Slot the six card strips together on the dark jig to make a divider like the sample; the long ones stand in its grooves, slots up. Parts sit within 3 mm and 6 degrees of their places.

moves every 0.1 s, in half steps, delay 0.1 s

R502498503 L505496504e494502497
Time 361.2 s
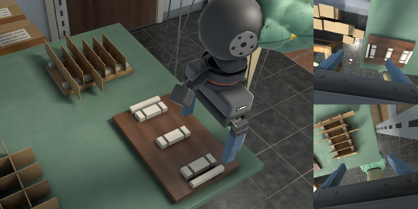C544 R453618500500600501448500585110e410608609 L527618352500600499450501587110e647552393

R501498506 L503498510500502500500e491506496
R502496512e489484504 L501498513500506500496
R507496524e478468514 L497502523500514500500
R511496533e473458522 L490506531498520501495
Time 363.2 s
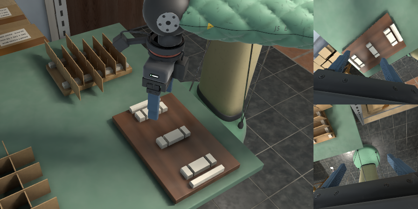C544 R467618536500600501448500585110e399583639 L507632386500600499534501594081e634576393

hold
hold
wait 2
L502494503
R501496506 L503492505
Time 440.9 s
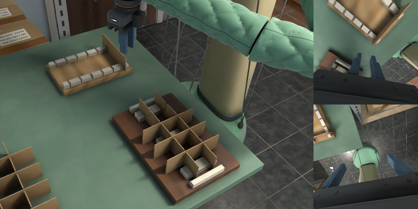C544 R467618537500600501448500585110e399583639 L485645455500600500558501581024e593605396

L468496557500532500500
L470500553500530500500
L475510553500528500500
L478520547500528500500
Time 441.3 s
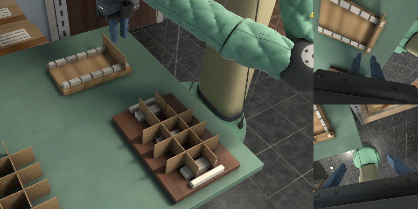C544 R467618537500600501448500585110e399583639 L479646466500600500574501567024e583609398

L482526538500524500500
L490534526501514502500
L496536514
L499536507
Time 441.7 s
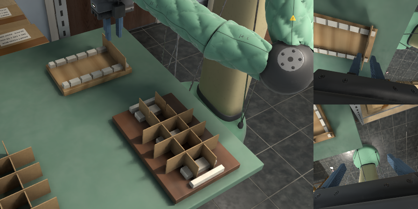C544 R467618537500600501448500585110e399583639 L474652474499600500584501554024e576614402

L501532502
L501530502
L501524502
L503518501
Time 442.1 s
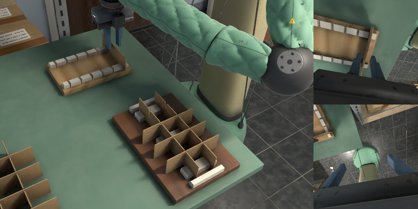C544 R467618537500600501448500585110e399583639 L474660475499600500584501554024e578616403

L503514501
L503512501
L500508500
L500504500
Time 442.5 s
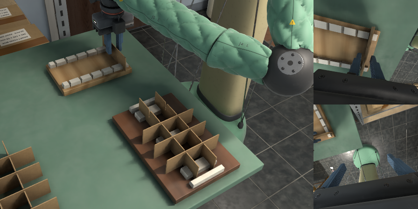C544 R467618537500600501448500585110e399583639 L474664475499600500584501554024e579617404

hold
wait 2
L501498502500500500476
hold
hold
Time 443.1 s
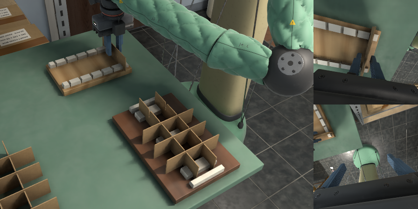C544 R467618537500600501448500585110e399583639 L474665474499600500584501554024e579617404

hold
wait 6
L503496501
hold
L501494502
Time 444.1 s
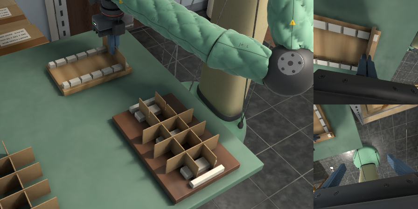C544 R467618537500600501448500585110e399583639 L474665474499600500584501554001e579617404

L502490503
L501486502
L501484502
L501482502
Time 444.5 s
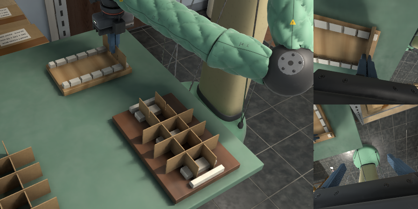C544 R467618537500600501448500585110e399583639 L474663474499600500584501554001e579617404

L501478502
L501474502
L501472502
L501470502
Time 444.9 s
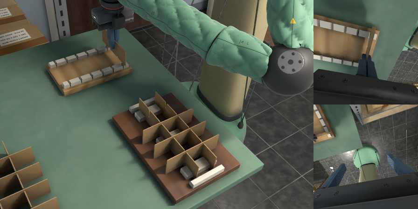C544 R467618537500600501448500585110e399583639 L474659474499600500584501554001e578616403

L499466503
L499460503
L502456499
L506456494499494498500
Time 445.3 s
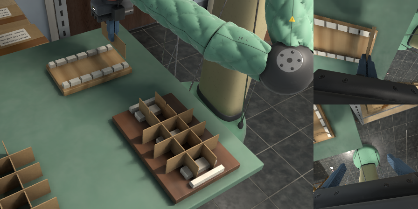C544 R467618537500600501448500585110e399583639 L474650475499600500584501554001e576613401

L510456490499488498500
L515460478500480500500
L520468466500472500500
L524482461500468500500
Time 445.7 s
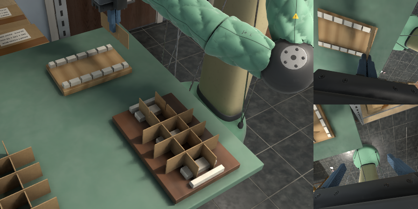C544 R467618537500600501448500585110e399583639 L476643471499600500579501562001e577611400

L526490456500466500500
L526496453500466500500
L526496453500466500500
L527496450500464500500
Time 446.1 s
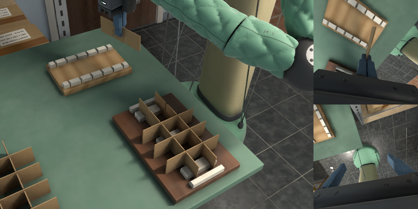C544 R467618537500600501448500585110e399583639 L481640460499600500558500581001e590606396

L530496447497462499500
L531498448497464499500
L528496452500464500500
L528496452500464500500
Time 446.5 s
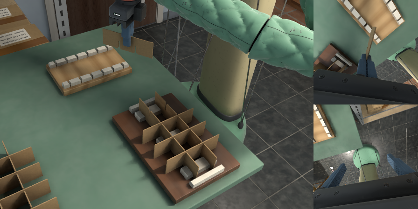C544 R467618537500600501448500585110e399583639 L487640450500600499537501593001e599602395

L527498450500464500500
L527500450500466500500
L527498450498466501500
L528496452498466501500
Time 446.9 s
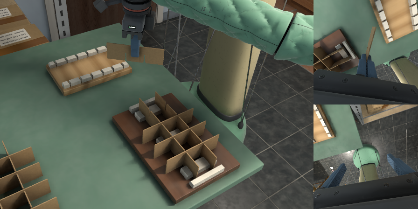C544 R467618537500600501448500585110e399583640 L493640437500600500507500600001e613593393

L526494453500466500500
L526496456500466500500
L527496458500468500500
L526496460500472500500
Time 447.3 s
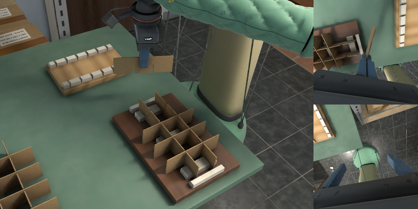C544 R467618537500600501448500585110e399583640 L498640427500600499484501599001e620587392

L525498459499472498500
L523502464499474498500
L521504468500474500500
L518506471498476501500
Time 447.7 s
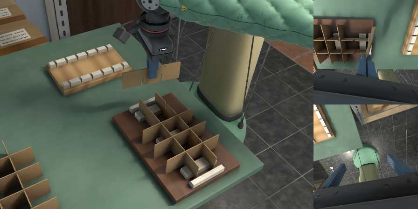C544 R467618537500600501448500585110e399583640 L504641418501600499463501593001e627580391

L517510477498480501500
L514514481500482500500
L511516487500486500500
L506518494500492500500
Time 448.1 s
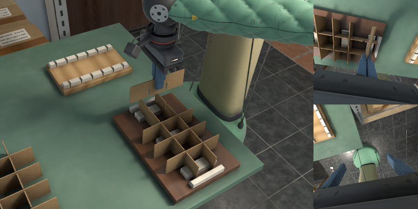C544 R467618537500600501448500585110e399583640 L507644411500600499447501585001e632575391

L503516498
L502514499
L500512500
L501506502
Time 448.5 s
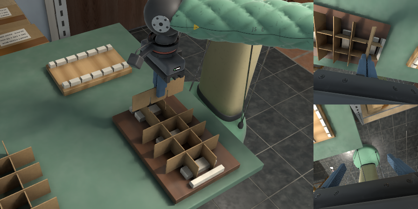C544 R467618537500600501448500585110e399583640 L508648410501600500445501584001e632576392

L501502502
L501500502
L502500503
hold
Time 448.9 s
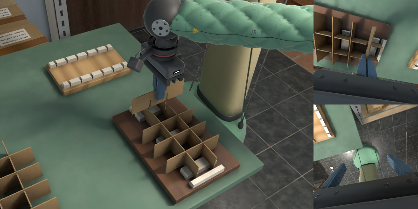C544 R467618537500600501448500585110e399583640 L508649410500600500445501584001e632577392

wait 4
L501498502
hold
L501498502
L501500502
hold
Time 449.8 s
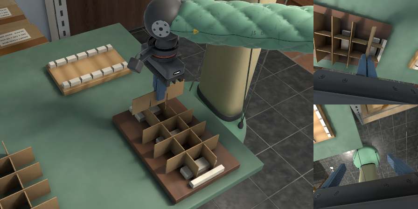C544 R467618537500600501448500585110e399583640 L508650410500600500445501584001e632577392

L501502502
L503504501
L504504503
L501506502
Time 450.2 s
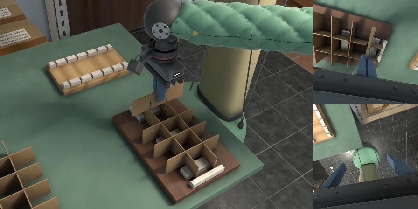C544 R467618537500600501448500585110e399583640 L508651410500600500445501584001e632577392

L501508502
L501508502
L501506502
L501508502
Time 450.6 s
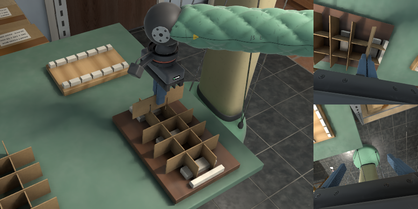C544 R467618537500600501448500585110e399583640 L508653409500600500445501584001e632578392

L501508502
L501508502
L501508502
L499508503
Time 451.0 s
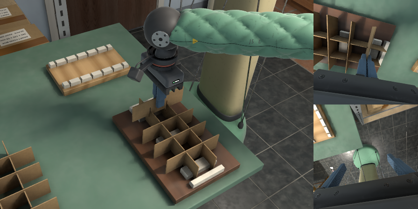C544 R467618537500600501448500585110e399583640 L508656409500600500445501584001e632580393

L499506503
L499506503
L502508503
L502508503
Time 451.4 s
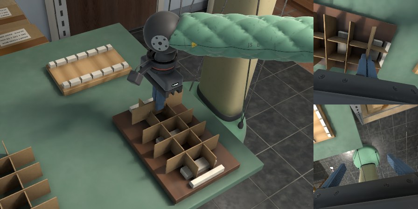C544 R467618537500600501448500585110e399583640 L508658409500600500445501584001e632581393

L501506502
L501506502
L501508502
L501510502
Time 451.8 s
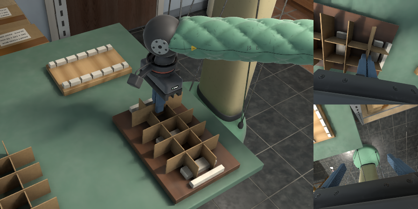C544 R467618537500600501448500585110e399583640 L508660409500600500445501584001e631582394

L501508502
L501508502
L501506502
L502506503
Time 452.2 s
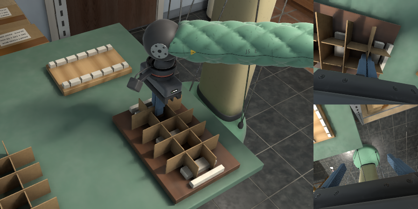C544 R467618537500600501448500585110e399583640 L508663409500600500445501584001e631584394

L502504503
L501502502
L501502502
hold
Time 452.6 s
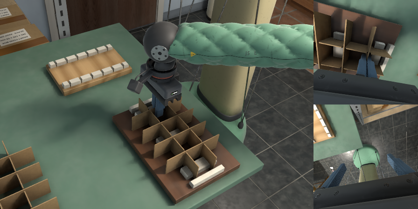C544 R467618537500600501448500585110e399583640 L508664409500600499445501584001e631584394

hold
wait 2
L501500502500500500523
hold
L501498502
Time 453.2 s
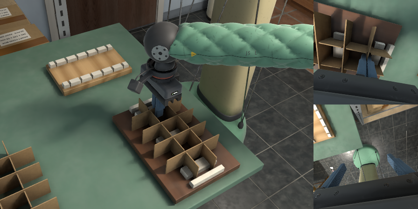C544 R467618537500600501448500585110e399583640 L508664409500600499445500584001e631584394

L502496503
L502492503
hold
L501492502
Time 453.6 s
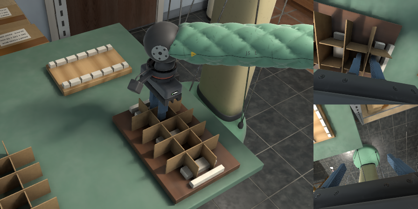C544 R467618537500600501448500585110e399583640 L508664409500600499445501584024e631584394

L501488502
L501482502
L502474503
L501464502
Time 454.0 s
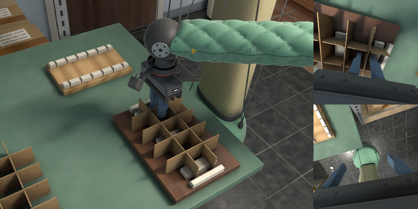C544 R467618537500600501448500585110e399583640 L508661409500600499445501584024e632582394

L500454500500500500504
L502444499
L506436499499500498524
L512432498
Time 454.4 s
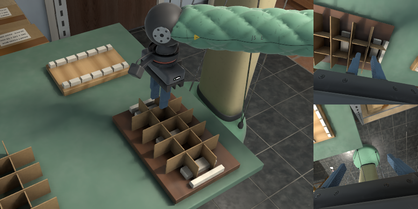C544 R467618537500600501448500585110e399583640 L508651409500600499445501584039e632578392

L520434495500500500521
L528434489
L533436486500500500518
L537440484
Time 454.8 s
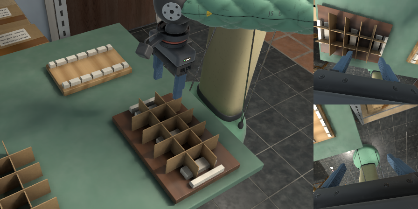C544 R467618537500600501448500585110e399583640 L513637407500600499445501584080e636565390

L536446487502500499513
L530452488
L527460487500500500508
L522468490
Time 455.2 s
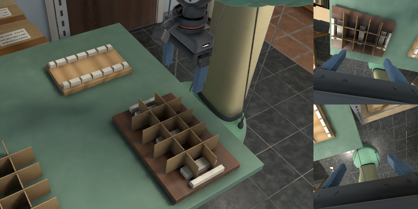C544 R467618537500600501448500585110e399583640 L521626403500600499445501584108e643541389

L518472492
L512482498
L507490501
hold
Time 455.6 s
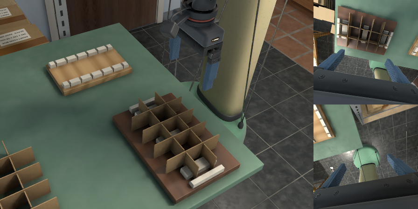C544 R467618537500600501448500585110e399583640 L523622401500600499445501584108e645532390

hold
hold
L502496503
hold
L503496505
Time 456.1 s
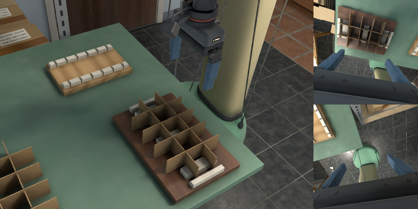C544 R467618537500600501448500585110e399583640 L523622401500600499445501584108e645532390

hold
L502496503
hold
hold
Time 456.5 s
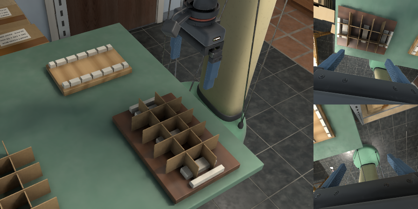C544 R467618537500600501448500585110e399583640 L523622402500600499445501584108e645532390

hold
hold
hold
hold
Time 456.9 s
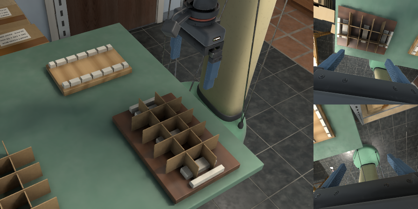C544 R467618537500600501448500585110e399583640 L523622401500600499445501584108e645532390

hold
hold
hold
hold
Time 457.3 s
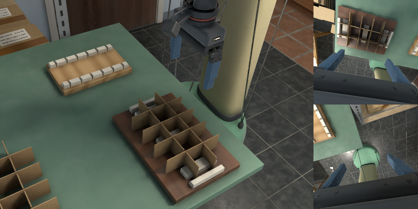C544 R467618537500600501448500585110e399583640 L523622401500600499445501584108e645532390

done
